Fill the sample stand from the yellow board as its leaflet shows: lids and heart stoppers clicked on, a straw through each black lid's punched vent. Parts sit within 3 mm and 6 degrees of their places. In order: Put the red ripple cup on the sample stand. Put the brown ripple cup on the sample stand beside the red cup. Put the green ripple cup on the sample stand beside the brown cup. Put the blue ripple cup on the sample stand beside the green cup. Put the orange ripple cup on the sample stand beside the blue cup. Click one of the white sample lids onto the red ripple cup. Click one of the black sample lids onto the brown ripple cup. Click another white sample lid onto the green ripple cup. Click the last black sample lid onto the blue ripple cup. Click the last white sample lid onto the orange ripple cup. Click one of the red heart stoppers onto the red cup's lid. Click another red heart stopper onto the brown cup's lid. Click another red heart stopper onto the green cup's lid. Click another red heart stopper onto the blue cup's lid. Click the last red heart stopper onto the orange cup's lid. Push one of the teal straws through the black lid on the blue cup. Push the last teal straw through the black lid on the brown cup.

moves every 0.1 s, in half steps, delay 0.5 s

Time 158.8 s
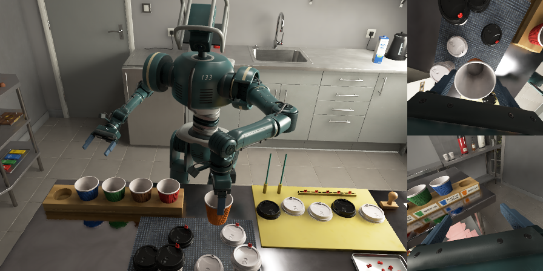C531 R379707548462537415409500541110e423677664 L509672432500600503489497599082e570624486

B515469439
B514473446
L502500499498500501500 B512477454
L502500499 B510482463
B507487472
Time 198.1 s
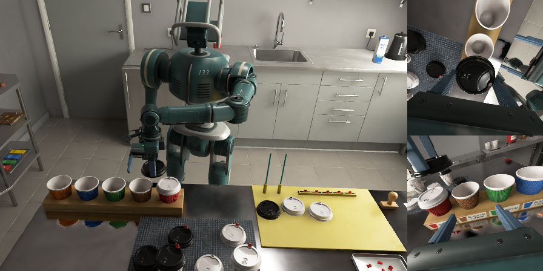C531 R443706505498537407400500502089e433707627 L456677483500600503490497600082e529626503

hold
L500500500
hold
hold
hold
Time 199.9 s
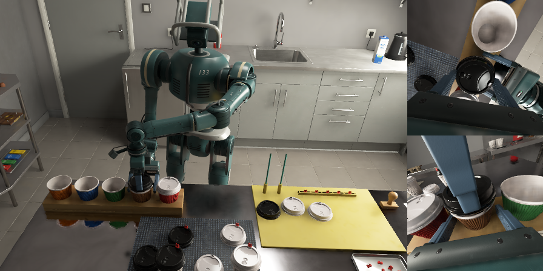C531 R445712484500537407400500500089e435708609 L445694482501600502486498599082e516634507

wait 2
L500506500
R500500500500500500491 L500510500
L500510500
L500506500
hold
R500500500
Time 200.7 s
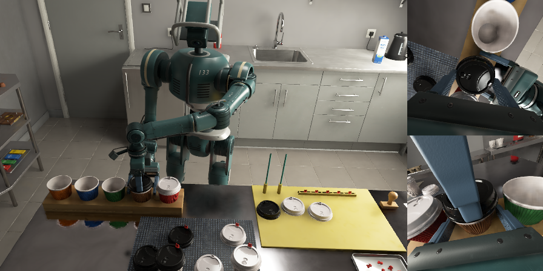C531 R445712483500537407400500500089e435707607 L445694482500600502486498599082e516635507

R500500500500500500486
L500504500
hold
hold
R500500500500500500490
R500500500500500500490 L502504498
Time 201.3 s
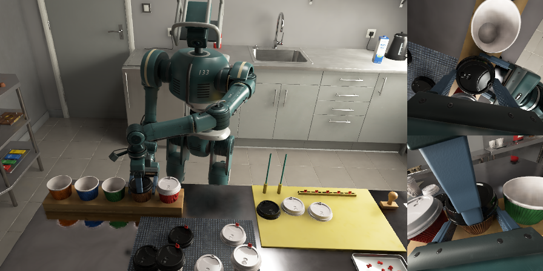C531 R445712483500537407400500500080e435707607 L445696482501600503486497599082e516636508

R500500500500500500490 L502506498
L502508498
L502512498
L502518500
R500500500500500500492 L502524500
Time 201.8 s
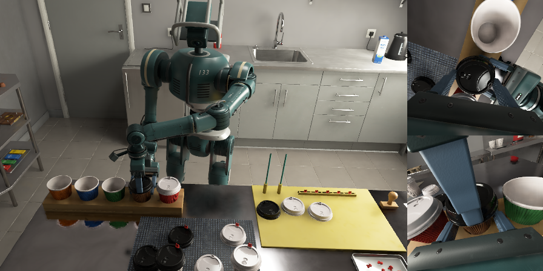C531 R445712483500536407400500500068e435707607 L445696482500600503487497599082e516636507

L502528498
L502534496
L502538496
L502538498
hold
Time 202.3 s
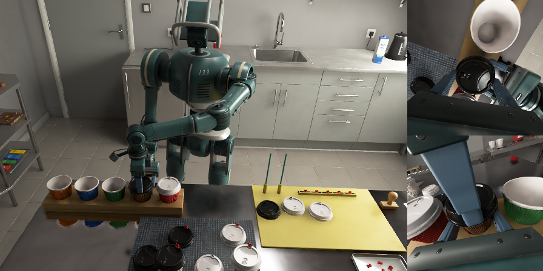C531 R445712483500536407400500500064e435707607 L445696483500600503486497599082e516636507

L502538498
hold
R502500500500498500514 L502532498
L502522498
L502510498
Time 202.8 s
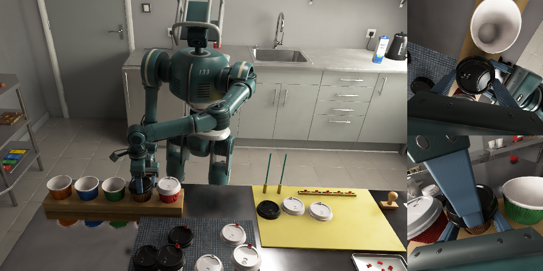C531 R445712483500536407400500500063e435707606 L445697483500600502487498599082e516636508

R498502498500500500493 L502500498
L502494498
L502490498500498500500
R500500500500500500518 L500488500
hold
hold
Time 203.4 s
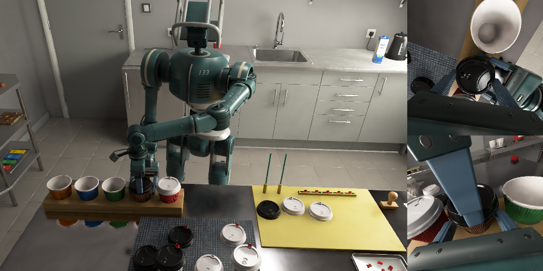C531 R446712483501537407400500499077e435707607 L445697483500600502487498599082e516636507

L500500500
hold
hold
hold
hold
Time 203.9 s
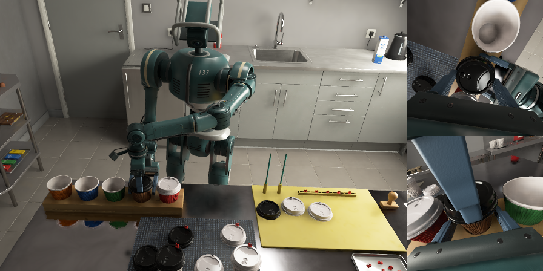C531 R445712483501536407400500499085e435707607 L445695482500600502486498599082e517635507

R499498512
R500496534
R500490554
R501478562
R500474554
R500480536
R500488518e494494515
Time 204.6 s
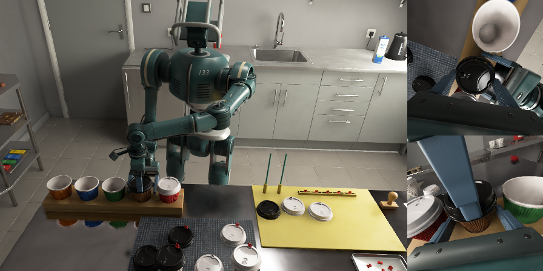C531 R445712485501536407400500499089e435707607 L445695482500600503486498599082e517635507

hold
hold
R500502500
hold
hold
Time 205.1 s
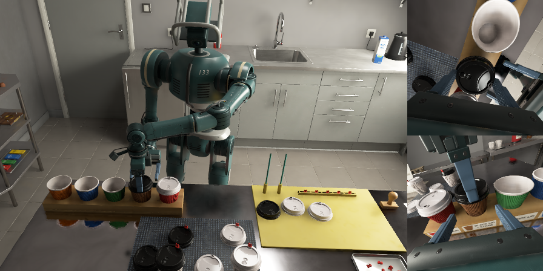C531 R446707498501536407400501499089e434708620 L445695482500600503486498599082e517635507

L500504500
L500508500
L500508500
L500506500500500500514
L500504500500500500513
hold
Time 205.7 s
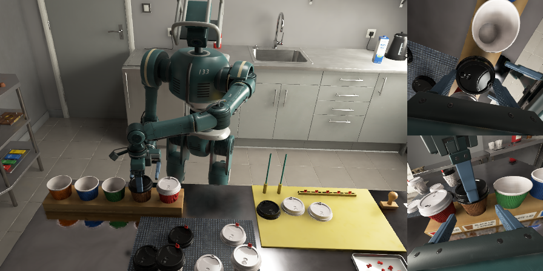C531 R446706498501536407400500499089e434707620 L445695482500600502486498599082e516635507

hold
hold
hold
R497500523 L504478500
R487500546502502500500 L514460500
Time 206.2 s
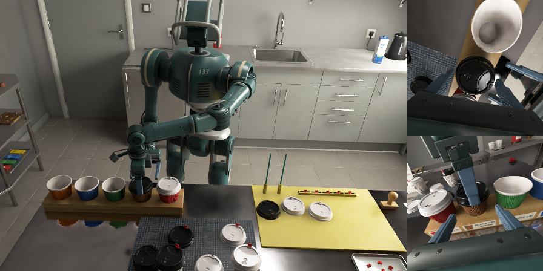C531 R446706498501536407400500499089e434707620 L445697482500600503486497599095e516636507

R465500559502506502500 L538462499500502500505
R441502561502510502500 L564476496
R423504564502512500500 L588488494500502500497
R415504564500512500500 L602496494
R415502564500512500500 L608500495
R415502564500514500500 L608500495502502498500
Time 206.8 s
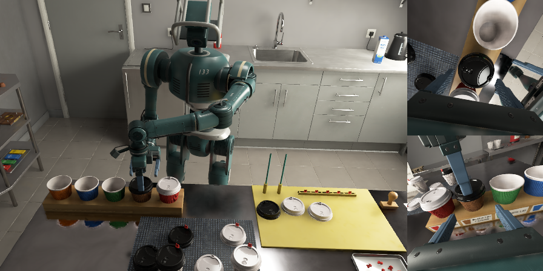C531 R443706505500537407400501501089e433707625 L447691482500600502486498599095e518633506

R415502562500514500500 L608502495
R413502563500514500500 L610502493500502500500
R413502563500514500500 L610502493500504500500
R413502565500514500500 L610502493
R411502565500514502500 L608500493502502498500
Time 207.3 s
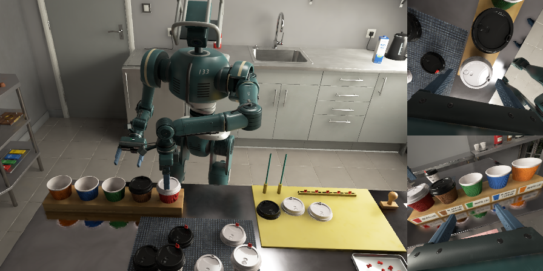C531 R422707523489538408401500511089e424701645 L473689481500600502488498599096e544631500

R413502563498514502500 L606500495
R424504555498512500500 L606500495502502500500
R437504546498510500500 L606502495e584492544
R455502531498508502500 L606502493500502500500
R472502519 L606500493500504498500
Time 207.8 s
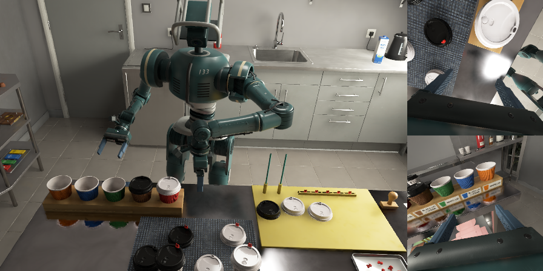C531 R397707540478538410403501524089e417688663 L503689479500600502490498600096e572631504

L608500495
L608498495500502500500
R500500500 L610500495500502500500
R500500500 L610500495
L608500493500502498500
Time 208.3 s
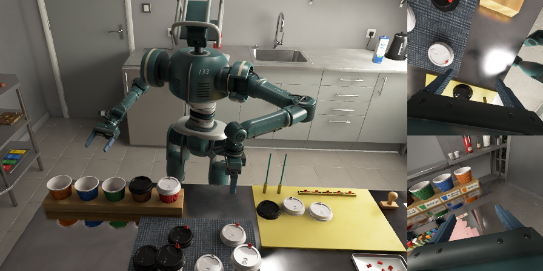C531 R380708552470536412405500532089e414677674 L532689478500600502492498600096e596630516

L606500493
L606500493500502500500
L608500495500502500500
L608500495500502500500
L608500493500502498500
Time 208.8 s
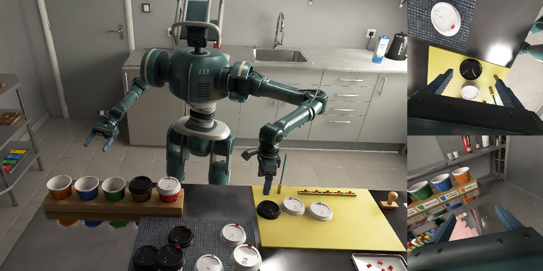C531 R380708553470536412405500533089e414676675 L563689477500600502494498600096e612631533

L606500493500502498500
L604504496500502500500
L592518495500502500500
L574534497
L544554499
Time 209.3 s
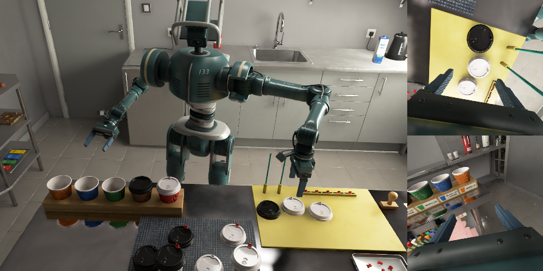C531 R380708553470536412405500533089e414676674 L592689475500600502497498600096e619630546

L520564500
L508552499
L502532500
L498514500
hold
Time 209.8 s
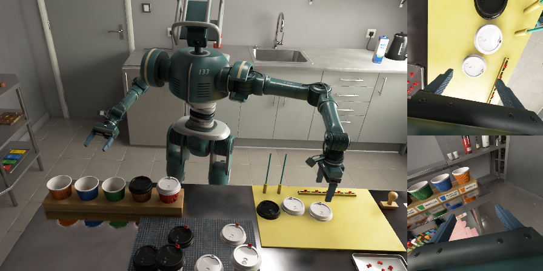C531 R380708553470536412405500533089e414676674 L617694474500600502498498600096e621630550

L500500500
hold
hold
hold
hold
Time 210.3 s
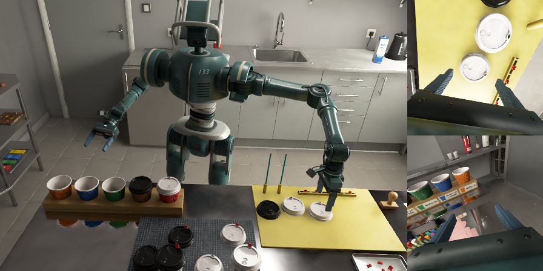C531 R380708553470536412405500533089e414676674 L618704474500600502498498600096e620631548

L500518498500506500500
L500538496500510500500
L500552496500510500500
L500552498500508500500
L500540500
L500524500
L500512500
hold
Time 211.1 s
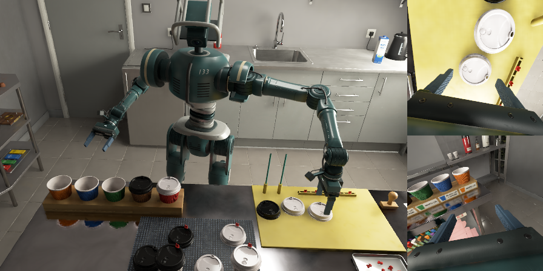C531 R380708553470536412405500533089e414676674 L618710474500600502503498600096e620631547

L500500500
L500498500500500500477
hold
L500500500
hold
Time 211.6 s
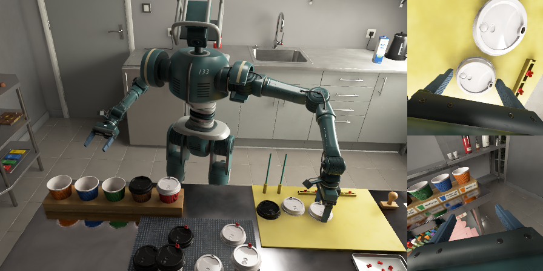C531 R380708553470536412405500533089e414676674 L618718473500600502505498600096e618633544

hold
hold
hold
hold
L500478500
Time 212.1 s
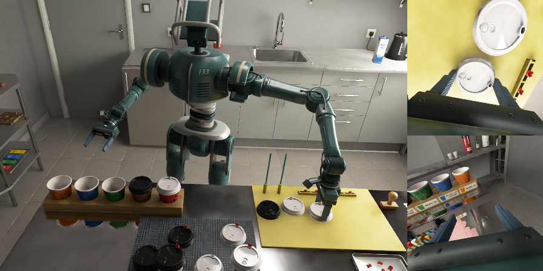C531 R380708553470536412405500533089e414676674 L618718473500600502505498600082e618633544

L498452500
L490426501
L480410502
L462408501500498500500
L443416499500496500500
L423436499502494500500
L409456499502494500500
L399474498500492500500
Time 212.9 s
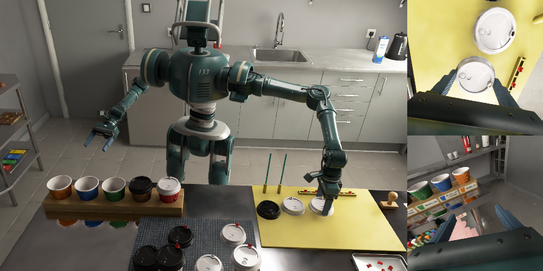C531 R380708553470536412405500533089e414676674 L617708474500600502505498600082e620631547

L397488498500492502500
L395496498500492502500
L395498498500492500500
L395500500500494500500e472502451
L395502500500494502500e468500447
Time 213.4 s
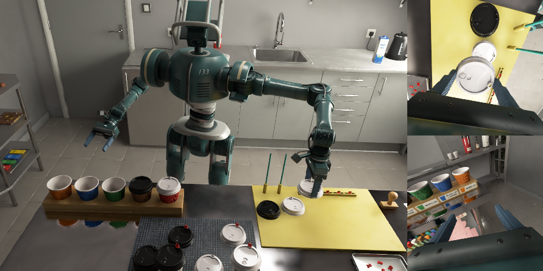C531 R380708553470536412405500533089e414676674 L600688474501600502501498600082e620630548

L395502500500492502500e463502446
L397502500500492500500e459504446
L409500501500494500500
L423500499500496500500
L445500498500496502500
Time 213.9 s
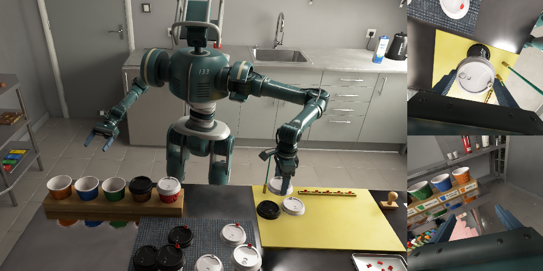C531 R380708553470536412405500533089e414676674 L571686473501600502494498600082e614631537

L468500500
L486500500
L496500500
hold
hold
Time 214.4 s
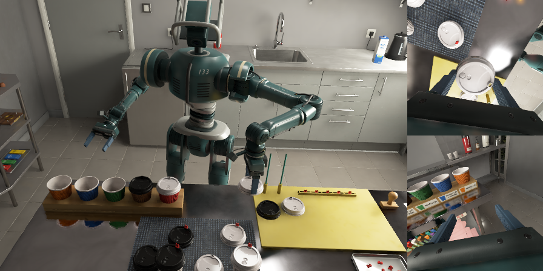C531 R379708553470536412405500533089e414676674 L546687473501600502488498599082e603632523

B501498495
B504492481
B507484463
B510477450
L494498501500500498500 B511474445
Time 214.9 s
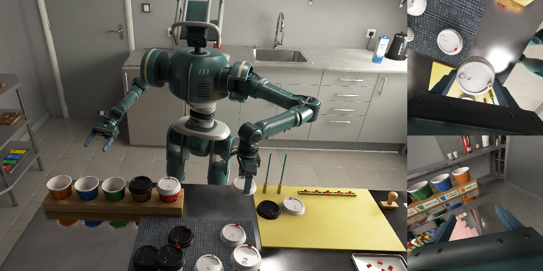C531 R380708553470536412405500533089e414676674 L541687473500600502487498599082e601632521

B510477450
B507483462
B503491480
hold
hold
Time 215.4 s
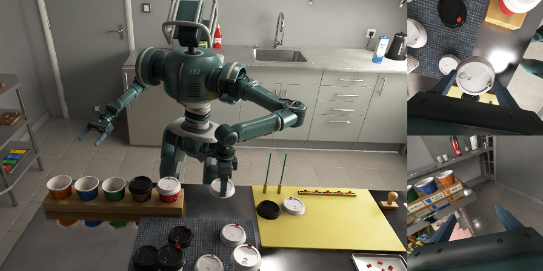C531 R365708567459536416410500544089e414676682 L516687469500600502499498600082e585632511

hold
hold
hold
hold
hold
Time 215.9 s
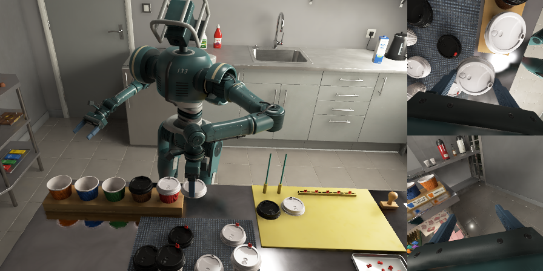C531 R355708580452536420415500552089e415676692 L496686468501600502508498600082e564632501

R517500481502496499500 L477498506500498500500
R535500460502492499500 L451494511500496500500
R551498438504488499500 L425488515500494500500
R562498423504484499500 L407484519500494500500
R568498415504482499500 L398484523500494500500
R570498414503482497500 L396486523500492500500
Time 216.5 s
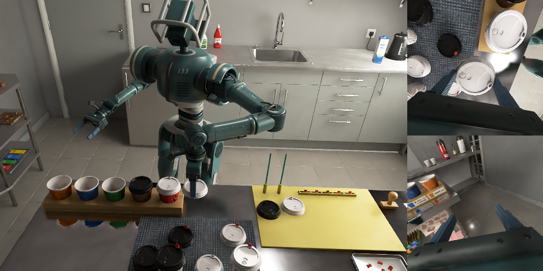C531 R355708580452536420415500552089e415676691 L496686468501600502508498600082e565632502

R572496414501482497500 L395486521500492500500
R574498415502480499500 L393484522501492502500
R572498416502480499500 L395484521499492503500e402486492
R572498414499482498500 L395484521498492501500
R572498414499482498500 L395484521500494500500
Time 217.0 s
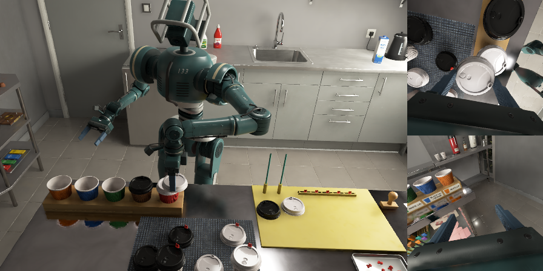C531 R370708563462539416409499541089e411686682 L475683472501600502503498600082e548633494

R572498416500480500500 L398486523500494500500
R572498416498480501500 L408490521499492503500
R572498414497482499500 L419496517499494503500
R571498416497482499500 L443514511
R569498419496482499500 L467534507500498500500
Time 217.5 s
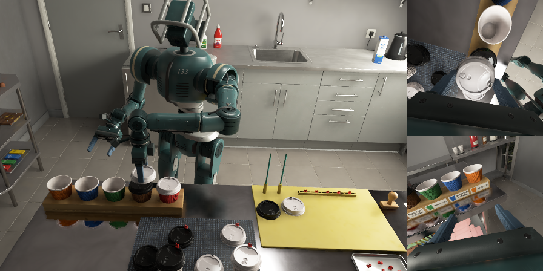C531 R390707539477540411403500525089e409699661 L446679478501600502495498600082e521630491

R556500423496486499500 L486538503
R540502433498490501500 L496528499
R521504450498494501500 L500514500
R508504468
hold
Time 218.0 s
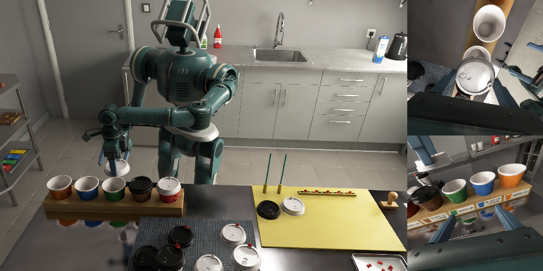C531 R410706516492539408400500508089e410705638 L423678483500600503490497599082e497629496

R499502496
R498502501
hold
hold
hold
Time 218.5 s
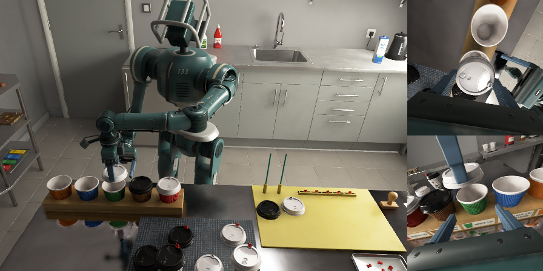C531 R420706500500537407400500500089e413706623 L421684484500600503489497599082e496632497

hold
R500508487 L497510497500498500500
R499516473 L492520496500496500500
R500520456 L489530498500496500500
R498520446 L489532498498496501500
R499516449 L493532498
R500510458 L497526499500498500500
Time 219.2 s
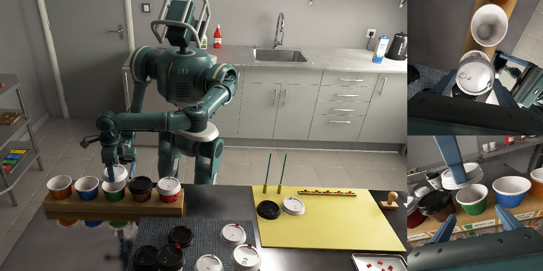C531 R419706499500537407400500500089e412706622 L421684484500600503489497599082e496632497

R500504470 L500518500
R500500481 L500510500
L500504500
hold
hold
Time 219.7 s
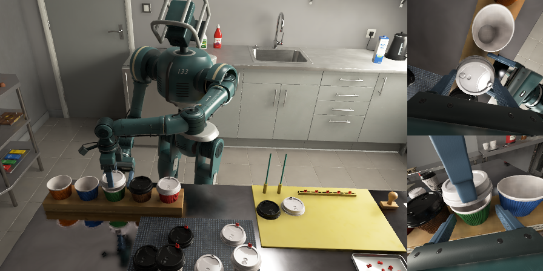C531 R419711488500536407400500500089e414704613 L419692483500600502486498599082e493636498

R500502500 L500506500
R500502500500500500491 L500510500
L500510500
L500506500
hold
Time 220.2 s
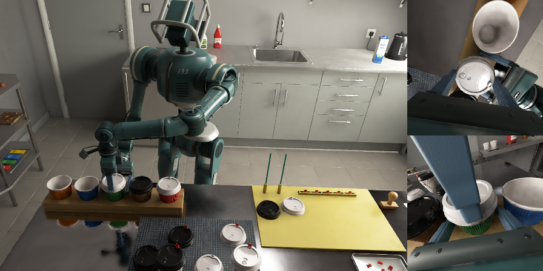C531 R419712483500536407400500500089e414703608 L419694483500600502485498599082e493637498

L500502500
R500500500500500500486
L500504500
hold
L499504498
R500500500502500499490
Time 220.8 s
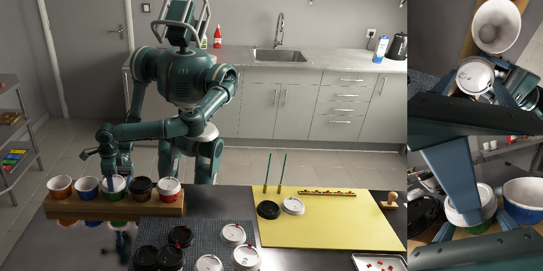C531 R419712483500536407400500500080e414703608 L419696483500600503485497599082e493638499

R500500500502500499490 L499506498
R500502500500500500490
L500508500
L499512498
L499518498
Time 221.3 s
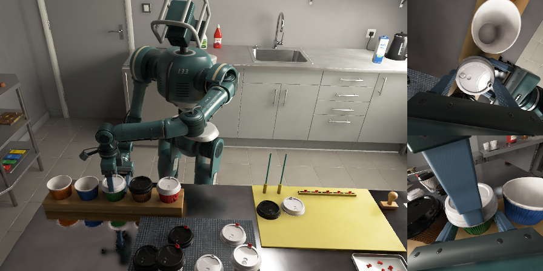C531 R419712483500536407400500500069e414703608 L419696483500600503485497599082e493638499

R500502500500500500492 L499524498
L499528498
L501534497
L501538497
L501540497
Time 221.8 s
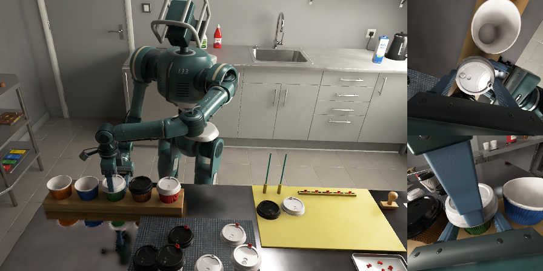C531 R419712483500537407400500500064e414703608 L419696483500600503485497599082e492638499

hold
hold
hold
R500502500500498500514 L501532497
L502522499
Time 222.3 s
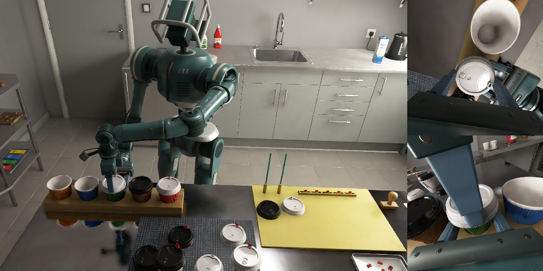C531 R419712483500537407400500500063e414703608 L419697483499600503485497599082e492639499

R499500498 L502510499
R499500496500500500490 L502502499
L502494499
L502488499
R500498500500500500512 L500488500
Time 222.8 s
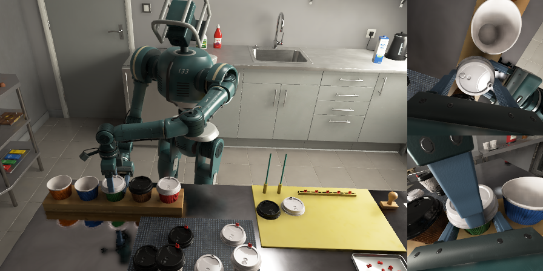C531 R419712483500537407400500500066e414703608 L419697483500600502485498599082e492639499

R500500500
hold
hold
hold
hold
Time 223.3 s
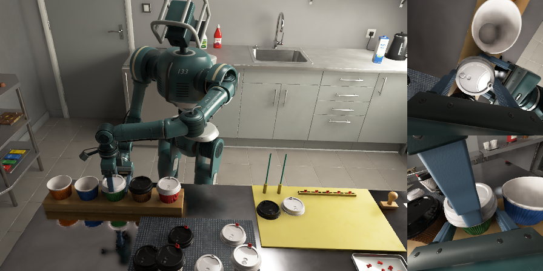C531 R419712483500537407400500500077e414703608 L419696483500600502485498599082e493638499

R500498513
R501496534
R501488552
R501478563
R500476555
R502482537
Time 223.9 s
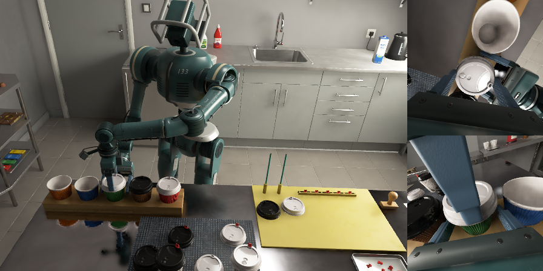C531 R419712483501537407400500500089e414703608 L419695483500600502485498599082e493638499

R502490518
R500496506
hold
hold
hold
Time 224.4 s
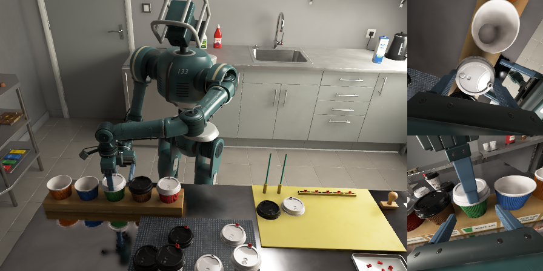C531 R420707497500537407400500500089e413705620 L419695483500600502485498599082e493638499

hold
L500504500
L500506500
L500508500
L500508500500500500514
L500504500500500500512
hold
